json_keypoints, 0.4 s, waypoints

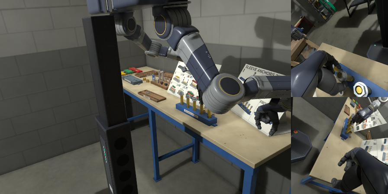R 376 -406 143, 0 0 -100, 14 99 0, 23, tips 16 20 124, 15 73 125, 7 43 74, -10 41 66, -21 39 60. L 432 16 118, 0 1 -100, 53 85 1, 23, tips 15 -21 124, 15 -73 125, 6 -43 73, -10 -41 61, -22 -40 57. Base. Camera -358 -833 595, 42 83 -35, 87 -48 -8
{"right": {"points": [376.0, -405.3, 263.3, 373.0, -427.3, 143.4, 379.0, -384.4, 143.2], "thumb": [15.5, 19.9, 124.1], "index": [15.1, 73.0, 125.3], "middle": [6.6, 43.5, 73.8], "ring": [-10.0, 40.6, 65.9], "little": [-21.5, 38.9, 59.7]}, "left": {"points": [431.8, 15.6, 238.2, 443.2, 34.6, 118.4, 420.7, -1.7, 118.1], "thumb": [15.1, -20.5, 124.0], "index": [15.4, -73.1, 125.4], "middle": [6.3, -43.4, 73.2], "ring": [-10.2, -41.2, 61.5], "little": [-21.7, -40.0, 56.8]}, "base": [0.0, 0.0, 0.000]}

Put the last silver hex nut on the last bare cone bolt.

{"right": {"points": [376.0, -405.0, 263.2, 373.1, -427.1, 143.3, 379.0, -384.3, 143.1], "thumb": [15.6, 19.9, 124.1], "index": [15.4, 72.9, 125.3], "middle": [6.6, 43.5, 73.9], "ring": [-10.1, 40.7, 65.9], "little": [-21.3, 38.9, 59.7]}, "left": {"points": [431.0, 20.8, 255.8, 442.2, 39.9, 136.0, 420.1, 3.5, 135.7], "thumb": [15.7, -20.3, 123.9], "index": [15.4, -72.4, 125.8], "middle": [6.3, -43.6, 73.4], "ring": [-10.2, -40.0, 66.3], "little": [-21.0, -39.2, 58.8]}}
